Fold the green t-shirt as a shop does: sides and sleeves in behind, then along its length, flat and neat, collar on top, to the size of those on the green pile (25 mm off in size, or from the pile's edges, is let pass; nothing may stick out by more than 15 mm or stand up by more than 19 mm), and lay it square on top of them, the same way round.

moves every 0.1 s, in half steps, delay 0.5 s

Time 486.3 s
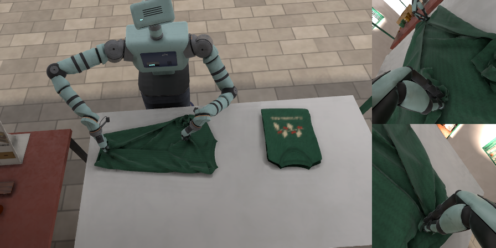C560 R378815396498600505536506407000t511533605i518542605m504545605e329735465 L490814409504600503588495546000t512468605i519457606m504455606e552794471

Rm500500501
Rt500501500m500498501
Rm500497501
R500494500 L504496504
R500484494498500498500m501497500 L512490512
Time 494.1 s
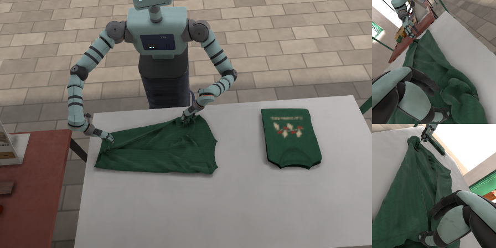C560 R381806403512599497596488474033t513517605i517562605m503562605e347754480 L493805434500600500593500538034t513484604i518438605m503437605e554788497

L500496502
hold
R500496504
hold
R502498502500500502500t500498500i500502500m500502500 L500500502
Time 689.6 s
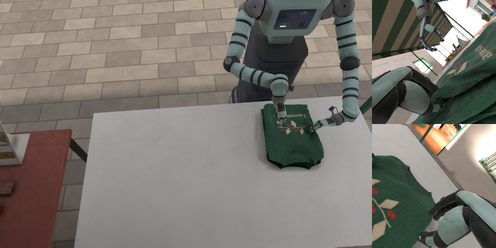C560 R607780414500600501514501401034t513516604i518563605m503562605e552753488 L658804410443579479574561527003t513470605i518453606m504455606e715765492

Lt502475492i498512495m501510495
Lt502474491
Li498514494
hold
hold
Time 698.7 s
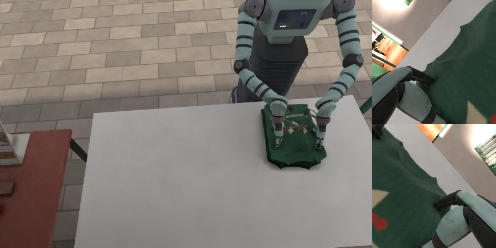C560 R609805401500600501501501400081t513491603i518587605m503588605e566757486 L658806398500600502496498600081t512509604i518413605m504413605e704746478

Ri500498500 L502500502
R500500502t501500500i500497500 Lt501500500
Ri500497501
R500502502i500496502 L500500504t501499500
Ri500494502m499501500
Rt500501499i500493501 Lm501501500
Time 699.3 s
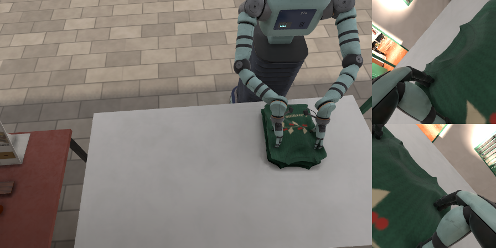C560 R609806401500600501501501400081t512492603i518587605m504588605e566757486 L658806398500600501496499600081t512509604i518413605m503412605e704746478

Rt500502500i500494501
Rt501503500m500501499
Rt501504501i500496501 L500500502
Ri500495501
hold
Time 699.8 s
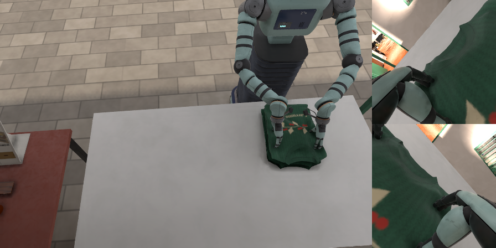C560 R609806401500600501501501400081t513491603i518585606m504587605e566757486 L658807398500600501496499600081t513508604i518413605m503412605e704746478

Ri500495501
Rm500500501 Lt500499499
Ri500494501
Rt500501500 Lt500498499
Lt500497501
Lt501496501
Rt499501500 Lm500501501
hold
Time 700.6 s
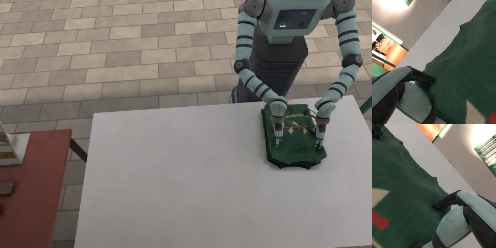C560 R609806401500600501501501400077t514495604i518581606m503588605e566757486 L658807398500600501496499600081t513508603i518413605m504412605e703746478

Ri500495501m500501500 Lt500499500
hold
Lm500501500
hold
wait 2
Ri500496500
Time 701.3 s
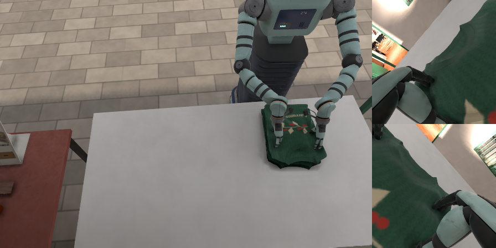C560 R609806401500600500501500400076t513495604i517580607m503587605e566757486 L658807398500600501496499600080t513505603i518413605m504412606e703746478

hold
Ri500497500
Li501501500
Ri500496501
hold
Li500502500
Ri500495501 Li500503500m500501500
Lt499499500i499503501
Li499504501
Li499505501
Ri500496500 Li499505501
Ri500497500 Li500505501
Li500504501
R498502504502502500500t501500500 L498500502i500505501
hold
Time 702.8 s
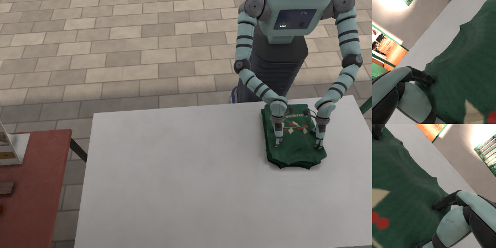C560 R609806401500600500501500400075t513496604i517579607m503587605e566757486 L658807398500600501496499600077t513504603i518416605m503413605e703746478

R496502504 L498500502500502500500t501500500i500504501
R496502506i499496501m499501500 L496500502
R494502506502502500500 L494500502502502500500
Ri499495501
R494502504500502500500t499500500 L494500502500502500500m500499500
R494502504 L494500502i501502500
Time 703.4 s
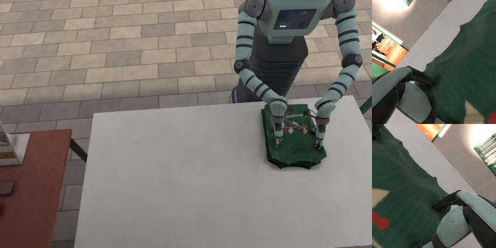C560 R608806401500600501500501400076t514495604i518579606m504588605e566757486 L658807398500600501496499600074t513504603i517421606m503413605e703746478

R494502504502504500500 L492500502502502500500i501501500
R494502504
R494502504i500497501m500499500 L494500502500502502500i501500500
R494502504 L494500502m501499500
Ri500497500 L496500502502502500500m501498500
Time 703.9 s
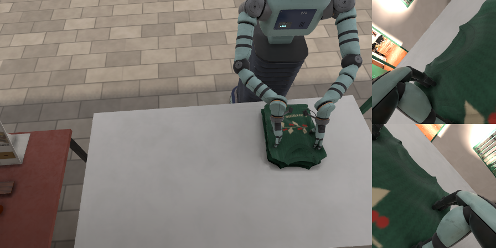C560 R608806402500600500499500400076t514496604i517579607m503588605e565758486 L658807397500600501498499600074t513504603i517422607m503414605e702746478

Ri499498500 Li501500500
Ri499499500 Lm502498500
Ri499499500
Ri499499500
Li501500500
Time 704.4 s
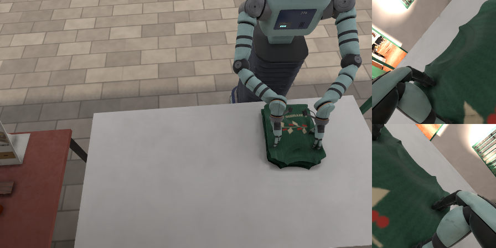C560 R607806402500600500498501400075t514496604i518579607m503588605e565758487 L657807397500600501499499600074t513504603i517422607m503413605e702746478

Ri499500499
Rt499500499i499500500
Rm500499500
Ri498499500 Lm500499500
Rt499500500i498498500
Li501501500
R496496502 L498496502
R496492502i499498501 L498490502m500500501
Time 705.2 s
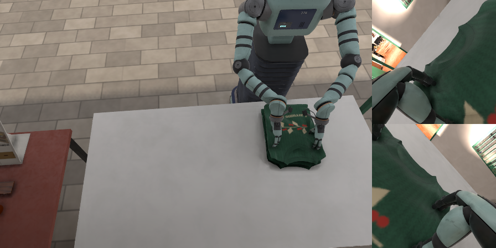C560 R607806402500600501498501400076t514496604i518580606m503588605e565758487 L657807397500600501499499600075t513504603i517422606m504412605e701746478

R498484502i500497501 L498482502
R500474502 L498474504t500503501
R498464506t500497501 L500464508t499504501i500496500
R496456510t500496501i501507499 L504454510i499492499m500500499
R492456514i501509498 L510452514500504500500i499492499
R490458516500496500500i501508498 L514458518500508500500i499495499
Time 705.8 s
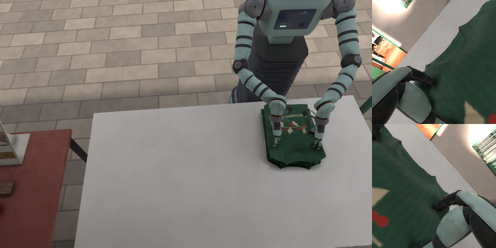C560 R607806402500600501498501400075t513496603i516580606m503587605e565758487 L657806397500600501499499600075t513504603i518422606m504412605e702746478

R484462518500492500500 L520462518500510500500i500498499
R478464520500492500500i500503499 L524464520500514500500
R474468522500490500500 L528468522500516500500
R472470524500490500500 L530470524500514502500
R472468524500490500500 L530470526500514502500
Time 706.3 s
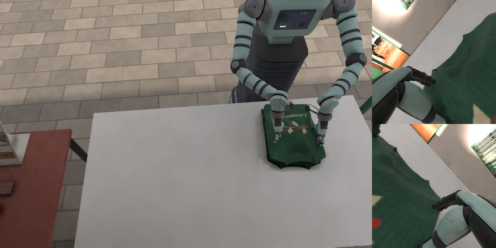C560 R606797403500600501497501400081t513492604i517584606m503587605e561757487 L657797398500600501501499600081t513508604i518415606m504412605e707743477

R474470526500490500500 L528470526500514500500e544482513
R478472528502492500500 L526472528500512500500
R478474528502494500500 L522472530500510500500
R480476532500492500500 L520474532502508500500
R482476534500492500500 L518474534502506500500
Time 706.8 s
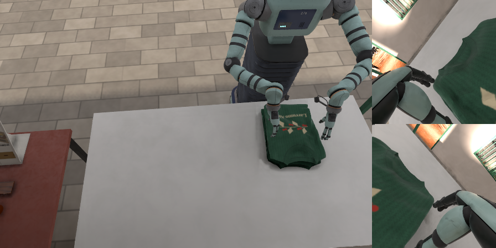C560 R600788409500600500506500400081t513492604i517585606m503587605e552756489 L664788403500600500513500599081t513508604i518413605m504412605e721740479

R483476536502494500500 L519474536502506500500
R483476538502494500500 L517476538502506500500
R488482530500494500500 L510482530500504500500
hold
L502496504
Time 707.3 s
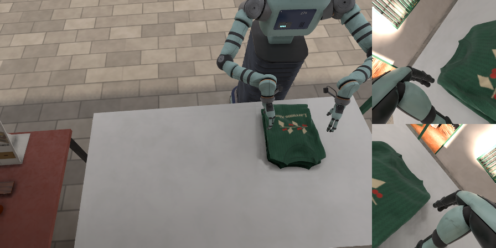C560 R594781416500600500514500401081t513492604i517585606m503587605e543755494 L671781411500600500524500597081t513508604i518413605m504412605e732736484

R500498500
hold
hold
R506484522502502500500t500498499i500504499m500503500 L494484522502498500500t500502500i500498500m500499501
R515472542502506500500 L489472542502494500500t500502499m500498500
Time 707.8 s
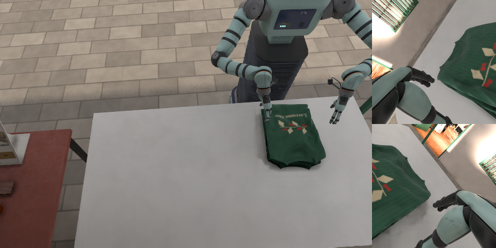C560 R590776424500600500519500402081t513492604i517585606m503587605e536754498 L675776418500600500527500596081t513508604i518413605m504412605e740734487

R519468548502508500500 L487468550502492500500
R519468548504506500500 L487468550504492500500
R519468548504506502500t500499500 L487470548504494500500
R519468548504506502500 L487470548504494500500
R519468546504506500500 L487468548504494500500
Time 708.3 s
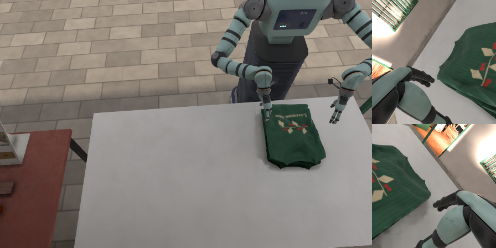C560 R591776425500600501518501402081t513492604i517586605m503587605e536754498 L674775420500600501527499596081t513509604i518413605m504412605e740733488

R517468546504508500500 L487468548504494498500
R517468548504508500500 L487470550504492498500
R519468548504506500500 L487468550504492500500
R519468548504506500500 L485468548504494500500
R519466548504506500500 L487468548504494500500
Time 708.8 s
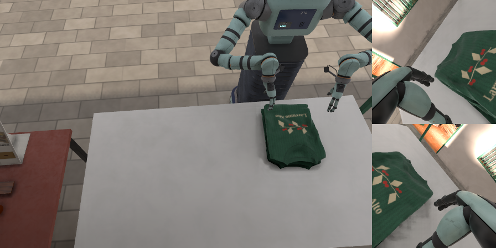C560 R596767438499600503512503401081t512489603i517589604m503590605e534750497 L671767433500600503520497598081t512510603i518411604m504410605e743728488

R519468548504506500500 L487468548504492500500
R519468548504506500500 L487468548504492498500
R519468548504506500500 L487468548504494498500
R515470544504506502500 L489472546504494500500
R510480530504504500500 L492482530
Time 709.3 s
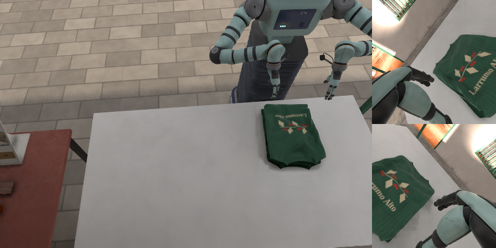C560 R601760450500600505505505400081t513489603i517589604m503590605e533741493 L667759446500600505514495599081t512510603i518411604m504410605e743720487

R504490512
hold
hold
hold
hold
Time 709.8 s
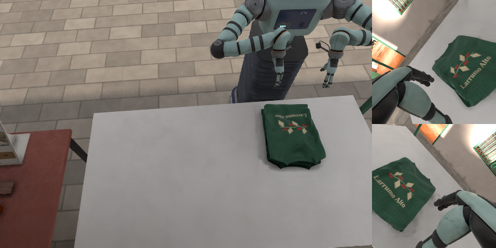C560 R606752463500600508499508400081t513489603i517589604m503590605e534725487 L664752459500600508507492599081t512510603i518411604m504410605e740710485

R502512496t500505501i500492501m500494500 L498510488498498500500t500493501i500508501m500506500
R502528486498502500500t500511501i500487501m500489500e508542502 L496524472498496500500t500488501i500513501m500512500
R500534482t500511501i500487501m500488500e506550506 L495532464498494500500t500488501i500514500m500513500
R500536482498502500500t500506500i500496500m500494500e508548508 L495532464498494500500t500491501i500504500m500511500
R500534484496502500500t500505500i500497500m500495500e508544508 L496532468496494500500t500494500i500503500m500505500
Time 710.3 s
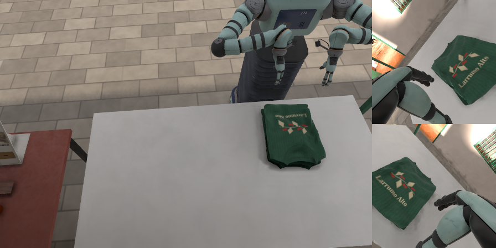C560 R606751464500600509499509400081t513489603i517589604m503590605e534723487 L664751460500600509507491599081t513510603i518411604m504410605e740709485

R502534486496502500500m500499500e508544508 L496532470496496500500t500499498m499500500
R502534486496502500500t500511501i500493500m500496500e508544510 L498530468496496500500t500502500i500506500m500502500
R502534486496502500500t500502500i501500500m500499500e508542512 L498530468496494500500t500501499i500501500
R500534484t500510500i500495500m500496500e508540514 L498532468498494500500t500498500i500501500m500501500
R500534484498502500500t500497500i500503500m500499500e508538514 L498534468498496500500t500490500i500504500m500502500
